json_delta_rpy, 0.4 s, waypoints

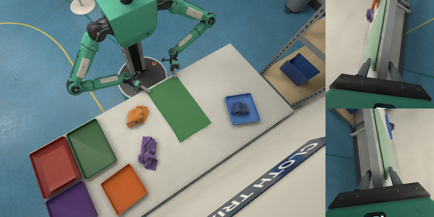R 434 -116 767, 85 47 -24, 27 0 96, 52. L 434 128 768, 85 -47 -24, -27 0 -96, 52. Base. Camera 1019 -326 2015, -31 17 -94, 53 85 -1

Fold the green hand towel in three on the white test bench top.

{"right": {"position": {"x": 1.5, "y": -3.2, "z": -5.1}, "rotation": {"roll": 0.0, "pitch": 0.1, "yaw": 0.0}}, "left": {"position": {"x": 1.8, "y": 3.9, "z": -5.7}, "rotation": {"roll": 0.1, "pitch": 0.1, "yaw": 0.0}}, "base": {"forward": 0.1, "left": -0.1, "turn_left": 0.0}}
